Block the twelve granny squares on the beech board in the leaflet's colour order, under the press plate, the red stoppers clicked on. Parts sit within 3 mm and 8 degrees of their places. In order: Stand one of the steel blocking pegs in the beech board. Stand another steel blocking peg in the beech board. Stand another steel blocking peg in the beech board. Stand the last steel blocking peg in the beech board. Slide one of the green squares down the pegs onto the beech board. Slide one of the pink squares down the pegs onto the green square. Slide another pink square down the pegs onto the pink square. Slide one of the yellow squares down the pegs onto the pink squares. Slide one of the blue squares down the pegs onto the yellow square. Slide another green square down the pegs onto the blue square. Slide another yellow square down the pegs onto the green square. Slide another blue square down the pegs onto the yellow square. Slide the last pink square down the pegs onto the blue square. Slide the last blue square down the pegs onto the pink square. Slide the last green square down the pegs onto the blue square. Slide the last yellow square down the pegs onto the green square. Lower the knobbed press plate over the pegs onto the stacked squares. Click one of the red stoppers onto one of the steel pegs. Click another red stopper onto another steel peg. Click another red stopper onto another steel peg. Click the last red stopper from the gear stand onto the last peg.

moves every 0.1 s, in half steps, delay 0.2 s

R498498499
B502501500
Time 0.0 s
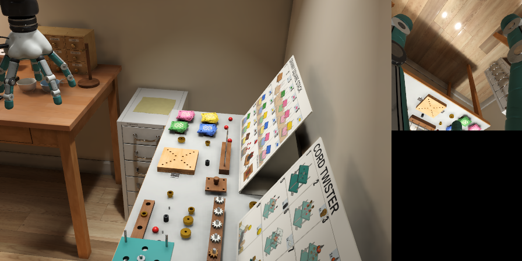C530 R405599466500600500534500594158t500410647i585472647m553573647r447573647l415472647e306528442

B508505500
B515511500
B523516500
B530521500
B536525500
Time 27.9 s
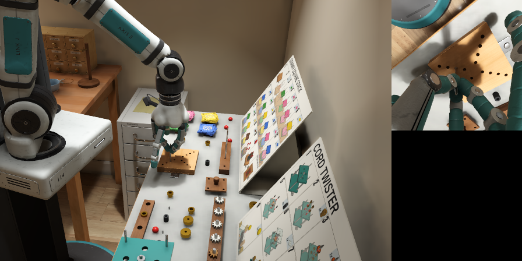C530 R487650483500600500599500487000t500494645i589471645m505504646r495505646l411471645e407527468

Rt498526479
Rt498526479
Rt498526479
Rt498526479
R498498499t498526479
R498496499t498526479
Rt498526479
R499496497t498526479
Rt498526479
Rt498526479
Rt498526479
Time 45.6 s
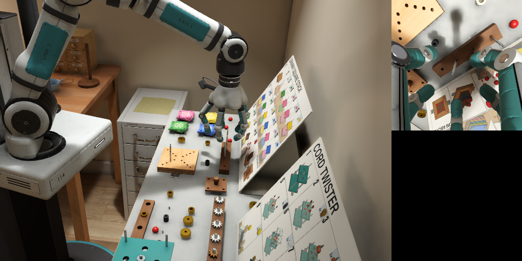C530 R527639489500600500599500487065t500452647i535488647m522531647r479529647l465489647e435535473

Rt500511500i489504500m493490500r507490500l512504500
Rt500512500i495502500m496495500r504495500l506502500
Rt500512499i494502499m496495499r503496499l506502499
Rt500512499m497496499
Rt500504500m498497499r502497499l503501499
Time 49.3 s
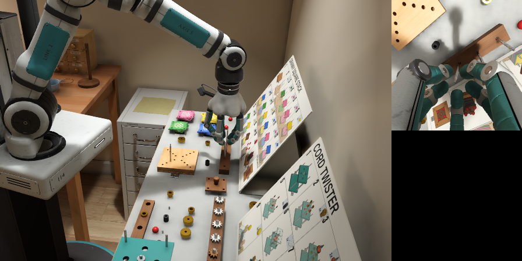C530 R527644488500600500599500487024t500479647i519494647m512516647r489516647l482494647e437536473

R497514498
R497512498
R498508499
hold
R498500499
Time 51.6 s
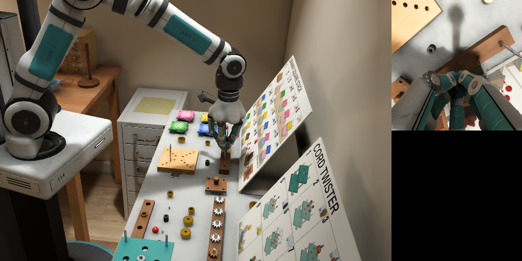C530 R528649488500600500599500487000t500493647i508498648m505506648r497506647l494498648e439537474

Ri472507477
Rl529511475
hold
hold
R498496499
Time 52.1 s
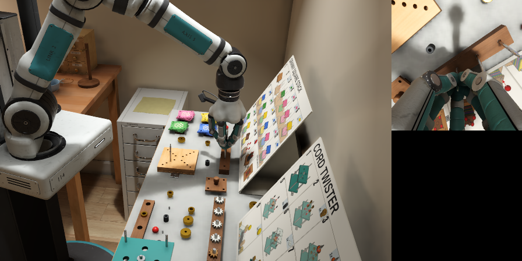C530 R528649489500600500599500487000t500493646i508499647m504506647r497505646l495498648e439537474

R499494497i472506478r516478479l529513475
R499492497
R499490497t500521485i473504479r516479479l529514475
R498486499
R498482499
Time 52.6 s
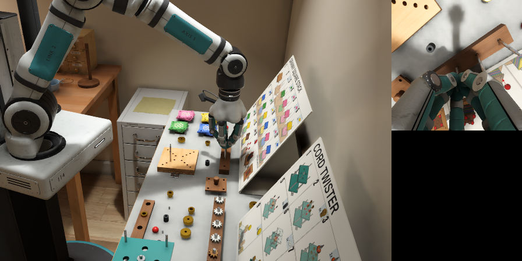C530 R528648488500600500599500487000t500493646i508500646m504506647r496505646l495498648e439537474

R498480499
R497480498i473503480r517479480l529515475
R497480498
R497478498t501521484m484475476l529516474
R494476499
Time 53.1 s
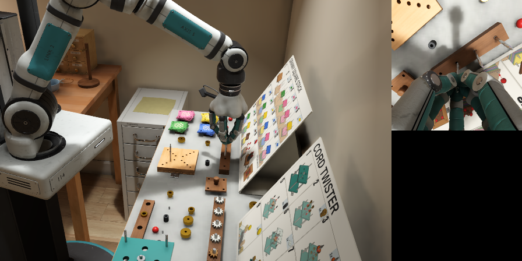C530 R528644488500600500599500487000t500493646i508500646m503507647r496505646l495498648e437536473

R488476500
R473484502t501521485i473501481l528517474
R457492504
R445496506
R439496507
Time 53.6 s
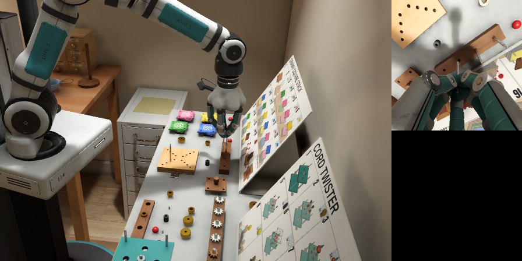C530 R524639489500600500599500487000t500494646i508500646m504507647r497506646l495498648e431533473

R435496509t501521484i473501480r517479480l527518474
R433496510
R431498509
R432498507t501521485i472500480m483475477r517476477l527519474
R435498506
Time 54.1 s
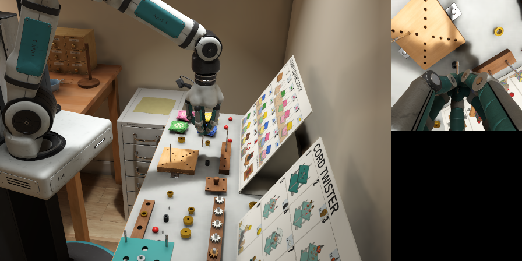C530 R509638491501600500599499487000t500494646i508500646m504507647r497506646l495499648e420529472

R440500505
R445500506
R452502505t501521485i472499481l527519474
R466510502t501521484
R481518500t501521484l527520474
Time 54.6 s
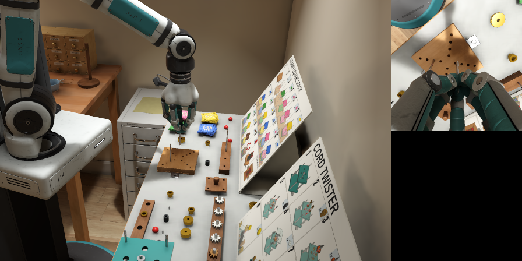C530 R493639493501600500599499487000t500494646i508500647m504506647r497506646l495499648e406527469

R492518497t501521484i473501481
R495514497t501521485i473511477m481475476l529508476
R498510499t500519487m480476476
R500508500
R501506498
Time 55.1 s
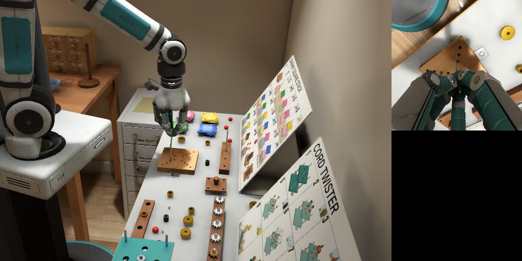C530 R488643493500600500599500487000t500494645i507495647m506507648r498507646l496500647e404527469

R499504497i473511476m480476477
hold
R498500499i472511476m480477477
hold
hold
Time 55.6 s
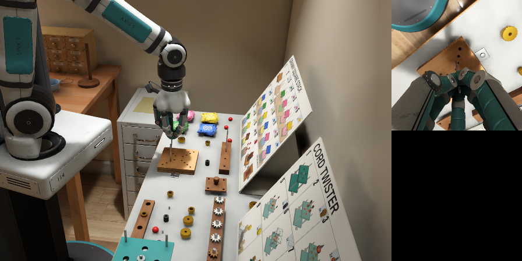C530 R488645493500600500599500487000t500494646i507495646m506507648r498507646l496500647e405527469

Rm480477478
Ri472512476
Ri472512475m480478478
R502500497
R506500494
R503502495
R499502497i471511475
R499502497m480479479
R499502497
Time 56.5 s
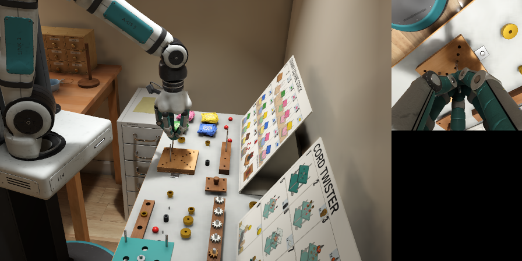C530 R489645493500600500599500487000t500494645i507496646m506507648r498507646l496500647e406527469

R498502499i471512474
R500502500
R500502500
Rm479480480
R497500498
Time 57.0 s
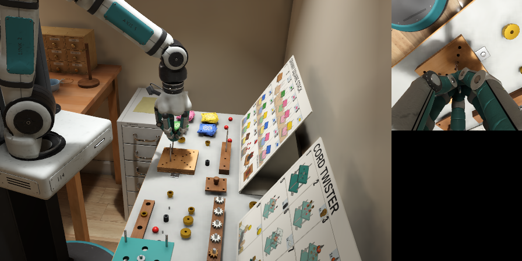C530 R489646493500600500599500487000t500494645i507496646m505507648r498507646l496500647e407527470

hold
R498500499i470512473
R498502499
Rm479480480
R498498499m479481480
